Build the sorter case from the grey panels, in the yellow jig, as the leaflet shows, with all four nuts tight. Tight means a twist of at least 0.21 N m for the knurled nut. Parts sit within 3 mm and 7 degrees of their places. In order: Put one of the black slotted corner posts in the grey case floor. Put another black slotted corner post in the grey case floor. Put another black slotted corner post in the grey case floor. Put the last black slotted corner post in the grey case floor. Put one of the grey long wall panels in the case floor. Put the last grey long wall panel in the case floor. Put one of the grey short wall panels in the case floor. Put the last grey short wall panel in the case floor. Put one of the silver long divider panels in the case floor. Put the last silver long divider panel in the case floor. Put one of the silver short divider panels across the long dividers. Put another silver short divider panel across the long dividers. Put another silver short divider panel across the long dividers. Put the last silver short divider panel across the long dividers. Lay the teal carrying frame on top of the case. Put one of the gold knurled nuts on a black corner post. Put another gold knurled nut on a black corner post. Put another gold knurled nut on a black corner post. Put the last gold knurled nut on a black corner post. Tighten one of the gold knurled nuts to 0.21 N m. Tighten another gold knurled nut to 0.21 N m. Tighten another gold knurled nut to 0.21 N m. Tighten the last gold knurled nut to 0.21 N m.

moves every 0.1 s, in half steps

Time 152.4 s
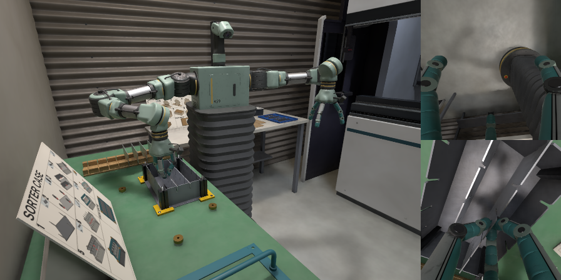C519 R454602452503600503412504453000t500492647i505504646m495504646e391536484 L632568514500600500434500425142t500582647i571459647m429459647e656520580

hold
R499502503
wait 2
R498502501t500509496i490494494m510494494
Rt500499500i499500500m501500500
Rt500499500i501501500m499501500
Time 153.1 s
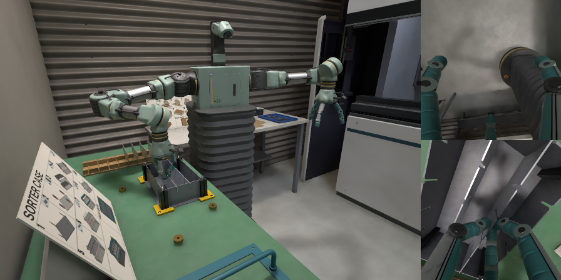C519 R454603452503600502412504453001t500490647i506505646m494505647e391536484 L632568514500600500434500425142t500582647i571459647m429459647e656520580

Rt500497500i502501500m498501500
Rt500497499i503501499m497501499
R499498503t500493499i507503499m493503499
Rt500489499i510505500m489505500
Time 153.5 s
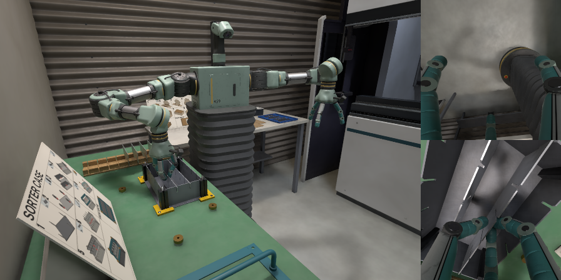C519 R454603452503600503412504453011t500485647i511507645m490507646e391536484 L632568514500600500434500425142t500582647i571459647m429459647e656520580

Rt500491500i509505501
Rt500495500
hold
R499492503i502501500
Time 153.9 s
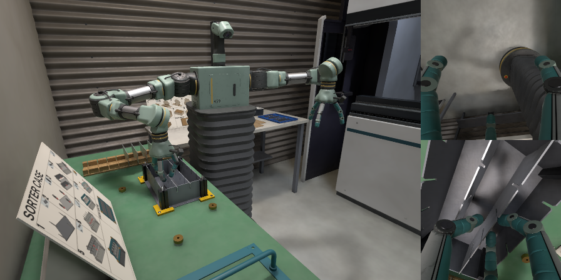C519 R454603452503600503412504453027t500478646i518511646m482511646e391536484 L632568514500600500434500425142t500582647i571459647m429459647e656520580

R499480503
R500462504i501500500
R499444503
R495434487498508501500
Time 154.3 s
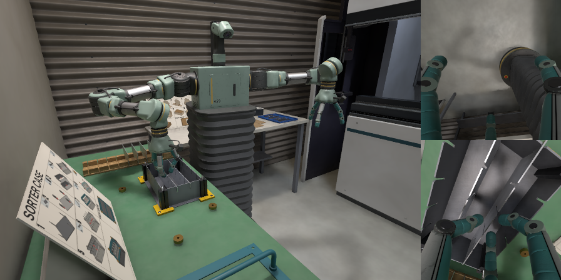C519 R454597452503600502412504453028t500478646i519511646m482511646e390535484 L632568514500600500434500425142t500582647i571459647m429459647e656520580

R487432459499522503500
R479438429498534504500
R473452407498542504500
R469466403498542504500
